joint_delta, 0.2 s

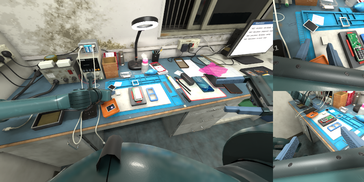R joints -26 40 65 124 126 -93 126, 272 -354 212, 47 81 -34, 88 -46 12, 110. L joints 80 41 -99 120 -155 56 80, 510 61 67, 71 -34 -61, -38 -92 7, 44. Torso joints 280. Camera 109 -16 451, 70 -14 -70, -20 -98 0

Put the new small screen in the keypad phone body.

L508442499467503593574500
